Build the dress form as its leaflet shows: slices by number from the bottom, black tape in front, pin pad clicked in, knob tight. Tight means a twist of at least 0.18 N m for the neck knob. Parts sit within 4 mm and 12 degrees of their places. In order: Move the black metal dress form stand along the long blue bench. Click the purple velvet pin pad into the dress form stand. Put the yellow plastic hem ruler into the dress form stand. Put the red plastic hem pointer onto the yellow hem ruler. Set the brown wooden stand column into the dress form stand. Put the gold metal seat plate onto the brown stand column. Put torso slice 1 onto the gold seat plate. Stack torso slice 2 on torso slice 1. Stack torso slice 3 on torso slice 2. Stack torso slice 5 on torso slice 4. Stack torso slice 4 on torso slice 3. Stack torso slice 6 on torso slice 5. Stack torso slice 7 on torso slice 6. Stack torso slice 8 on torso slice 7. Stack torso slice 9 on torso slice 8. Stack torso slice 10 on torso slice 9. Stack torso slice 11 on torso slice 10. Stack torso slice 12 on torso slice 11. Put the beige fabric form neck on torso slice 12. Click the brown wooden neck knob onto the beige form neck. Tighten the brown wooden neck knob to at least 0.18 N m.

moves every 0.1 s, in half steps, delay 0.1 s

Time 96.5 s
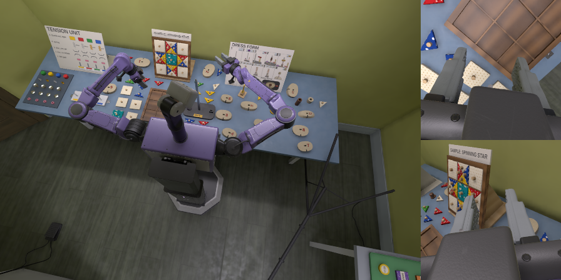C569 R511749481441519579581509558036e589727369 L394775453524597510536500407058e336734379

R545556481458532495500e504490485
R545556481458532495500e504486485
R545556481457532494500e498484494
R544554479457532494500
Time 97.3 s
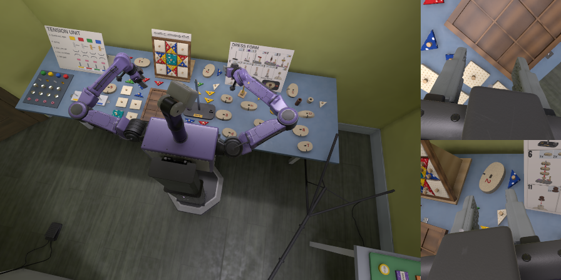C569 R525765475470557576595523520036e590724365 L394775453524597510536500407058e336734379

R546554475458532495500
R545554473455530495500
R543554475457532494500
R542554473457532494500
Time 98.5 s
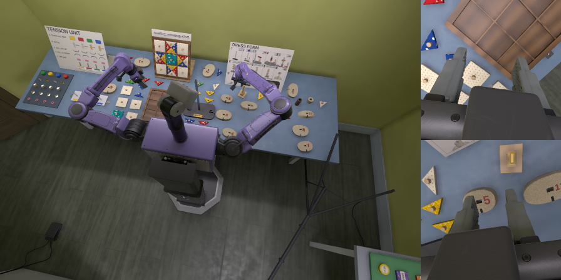C569 R545790463505596527592507460036e582717375 L394775453524597510536500407058e336734379

R520524483479516498500
hold
hold
R502500499
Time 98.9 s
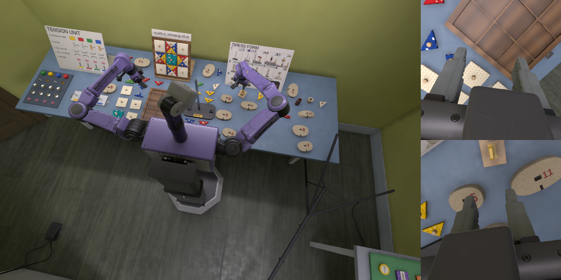C569 R548794460508598516588501452036e579717379 L394775453524597510536500407058e336734379

hold
hold
R519520523500504500500
R537540545500508500500
R551560562499510498500
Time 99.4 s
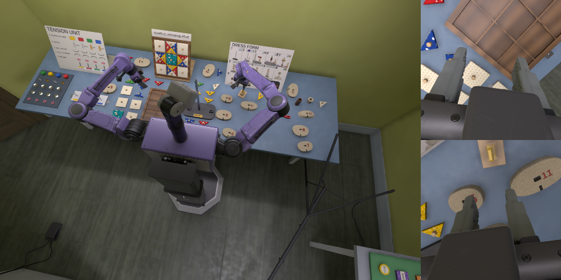C569 R548794460508598515588500452036e579717379 L394775453524597510536500407058e336734379

R551566567499510498500
R540566550500508500500
R525564532
R512564514
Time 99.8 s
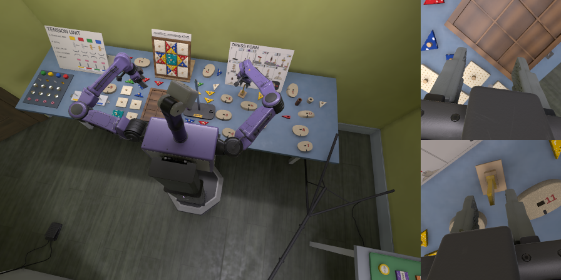C569 R556804470509599514585499447036e575723386 L394775453524597510536500407058e336734379

R503562505502502499500
R501546502
R501528502
hold
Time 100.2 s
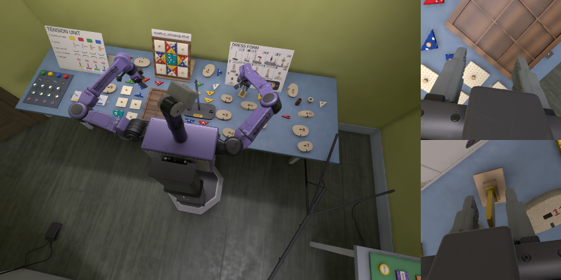C569 R557813472509599514584500446036e574728389 L394774453524597510536500407058e336734379

hold
hold
R499500498500500500464
hold
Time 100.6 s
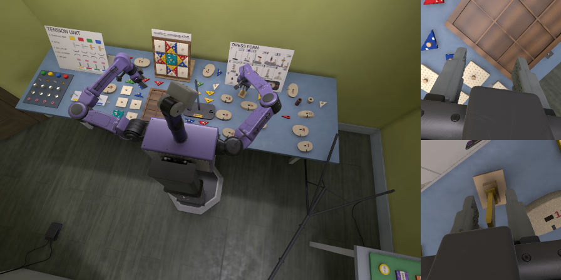C569 R557814472510599514584500446035e574729389 L394774453524597510536500407058e336734379

hold
hold
R500496500
R500478500
R500458500
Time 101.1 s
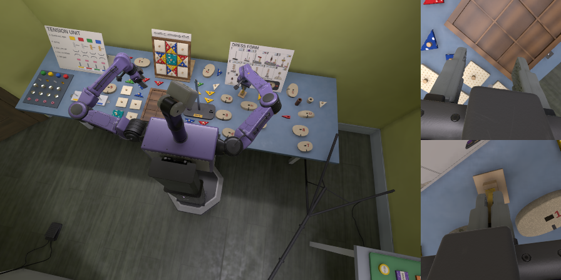C569 R557814472510599514584500446008e574729389 L394775453524597510536500407058e336734379

R500442500
R500440500
R499456498
hold
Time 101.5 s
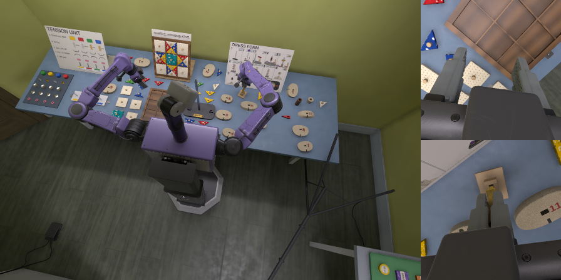C569 R557809472510598514584500446007e574726388 L394775453524597510536500407058e336733379

hold
hold
hold
R502464499
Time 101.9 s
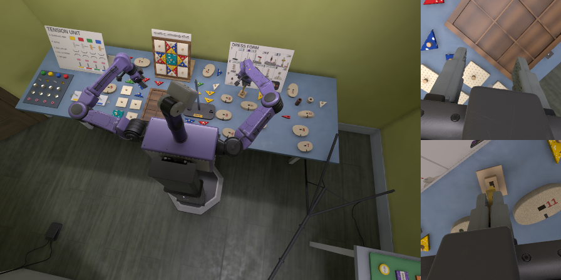C569 R557804472510599514584500446007e574724387 L394775453524597510536500407058e336734379

R502428499
R503386500
R500364500
R500352500
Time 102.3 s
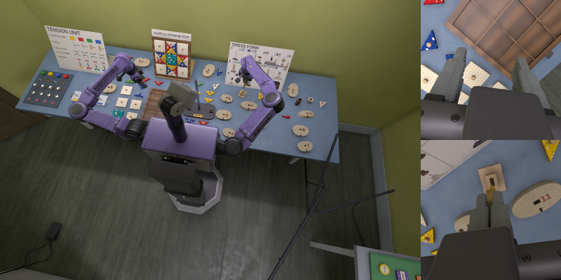C569 R557796472510598515584500446007e574721386 L394775453524597510536500407058e336733379

R500350500
R500364497
R501382502500498500500
R503418515508494497500
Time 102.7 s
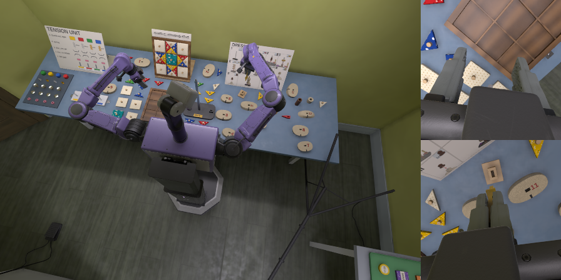C569 R557772472509598515584500446007e573712383 L394775453524597510536500407058e336733379

R506448533515490494500
R506474540520486493500
R505486543520486493500
R505488543523484494500
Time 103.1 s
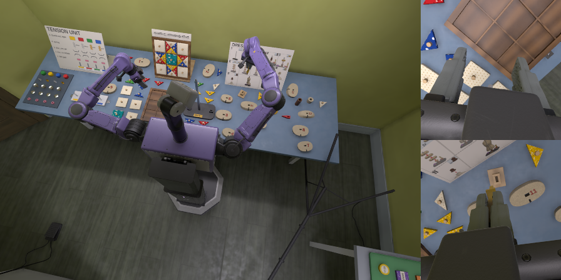C569 R558763476511597522587501450007e571708382 L394775453524597510536500407058e336734379

R504486544523484494500
R503484542523484494500
R503484539523486494500
R501484540523486494500
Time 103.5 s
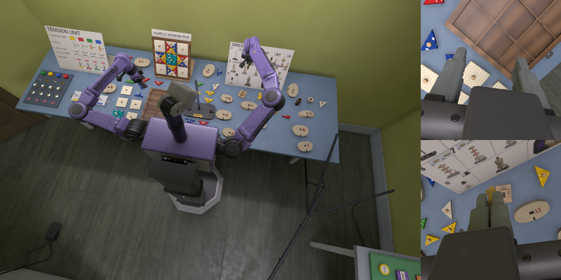C569 R558762482511594532590504457007e571709382 L394774453524597510536500407058e336734379

R501482540523486494500
R500480542521486492500
R499478540521486492500
R498478538521486492500
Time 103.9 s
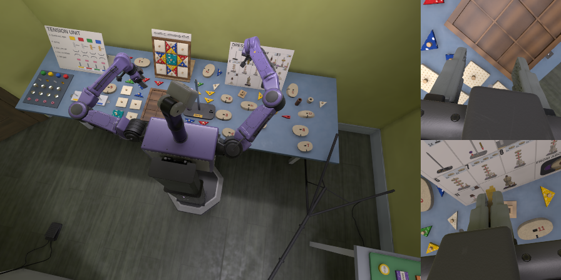C569 R558759489512589545594505465007e572710382 L394775453524597510536500407058e336734379

R496478537523484494500
R496476537523484494500
R495474538524484493500
R494474536523486494500
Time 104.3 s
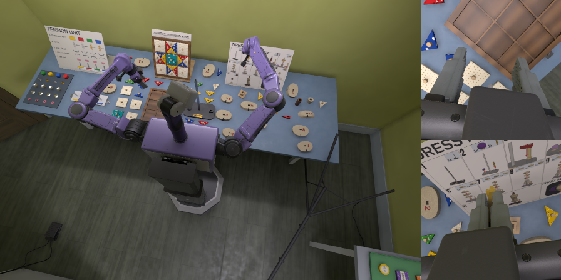C569 R558755494511583555596505474007e572711383 L394775453524597510536500407058e336734379

R494474533521486492500
R491474533521486492500
R491470533523484494500
R490470531523484494500
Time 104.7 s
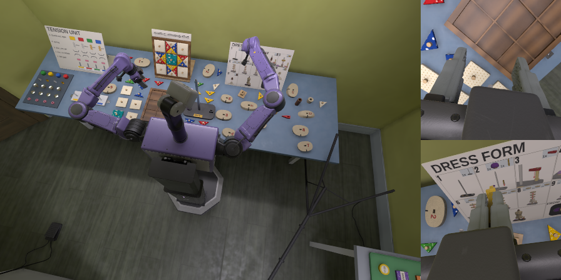C569 R557751500509575565598504481007e573712383 L394775453524597510536500407058e336734379

R491470529521486495500
R489470530523486494500
R486468529523486494500
R486466529523484494500
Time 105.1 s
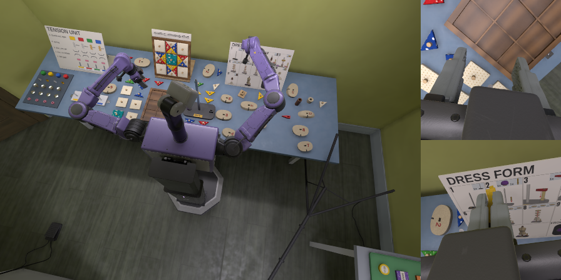C569 R555747504506567574599503490007e574713383 L394775453524597510536500407058e336734379

R484468526521486492500
R486468525521486492500
R484468523521486492500
R483464524523484494500
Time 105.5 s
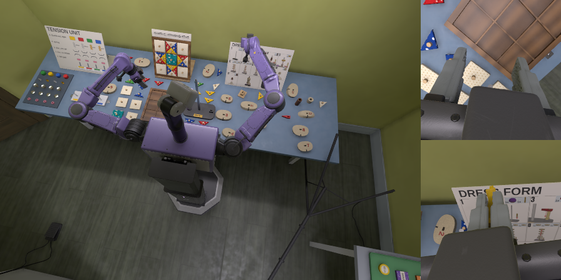C569 R553742508502559580600501496007e574714383 L394775453524597510536500407058e336734379

R482464523523484494500
R482464520523484494500
R483466517521486492500
R481464515521486492500
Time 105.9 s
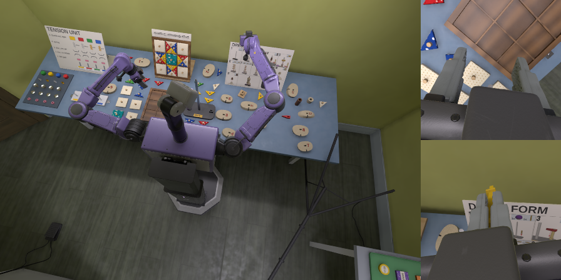C569 R550737512497550587600497505007e574715383 L394775453524597510536500407058e336734379

R480462517523486494500
R480462514523484494500
R482464513521486495500
R481462511521486492500
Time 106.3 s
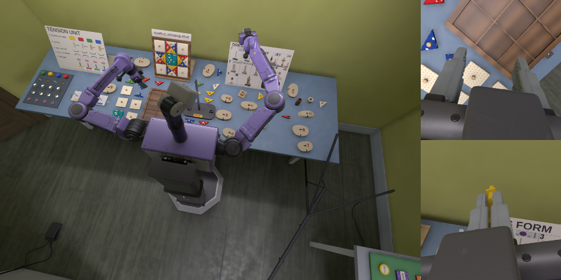C569 R547731514491538592599492513007e575716383 L394775453524597510536500407058e336734379

R478462510523484494500
R477462509523484494500
R477464506523484494500
R479464505521486492500
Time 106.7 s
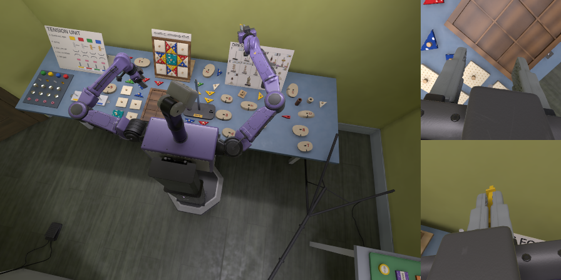C569 R544725516485528595597487519007e575717383 L394775453524597510536500407058e336734379

R478462503521486492500
R475462503521486492500
R473462499523484494500
R473462499523484494500
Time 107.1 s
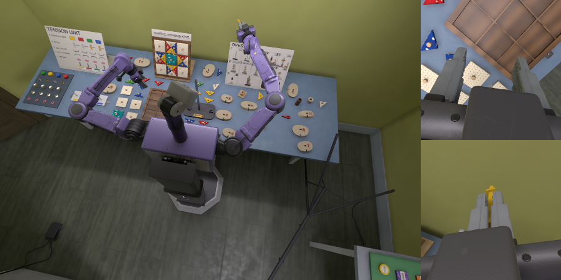C569 R541721516480519596595482524007e575718383 L394775453524597510536500407058e336734379

R474464498521486495500
R473464497523486494500
R472464495523484494500e493482497
R472464495523486494500e487460492
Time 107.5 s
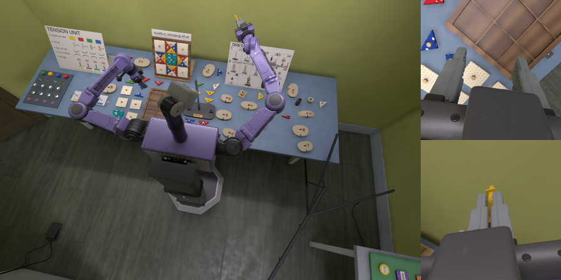C569 R536714516472508596592475529007e576719384 L394775453524597510536500407058e336734379

R475464493521486492500e479444490
R475464488521486492500e481454491
R472464485521484492500e490472492
R474466484521484492500
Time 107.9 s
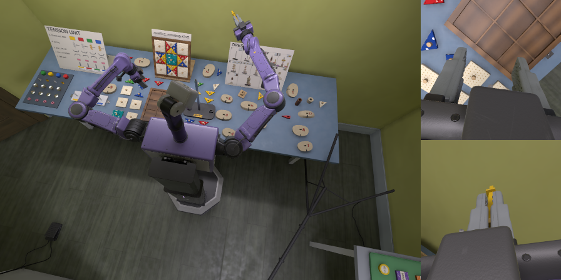C569 R532710515465499594589469533007e573713383 L394775453524597510536500407058e336733379

R475470486520486493500
R475470486520484493500
R474468484521484495500
R473468482523484494500
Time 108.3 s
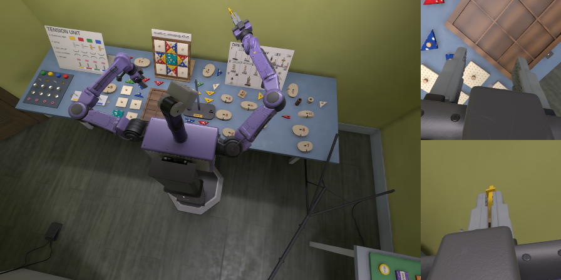C569 R529705513458490590585462536007e573711382 L394775453524597510536500407058e336733379

R472468481523486494500
R473472480523486494500
R475472478520486493500
R477474477521484492500
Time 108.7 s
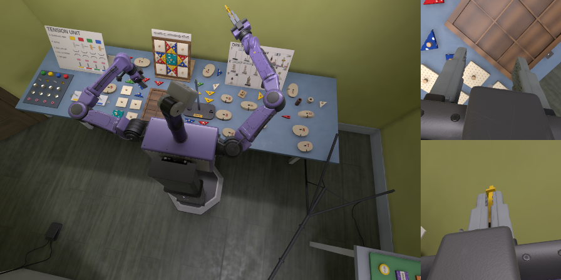C569 R524699510450481584581454538007e573712382 L394775453524597510536500407058e336733379

R474472474521484492500
R474474474523484494500
R476476473521486495500
R476478473521486495500
